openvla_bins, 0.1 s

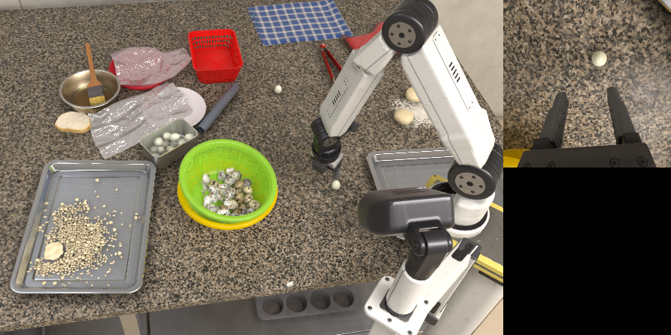R 192 5 1382, 14 45 88, 78 49 -38, 42. Camera 1134, 5 -65 -76

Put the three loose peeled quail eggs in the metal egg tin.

133 132 132 130 127 125 159
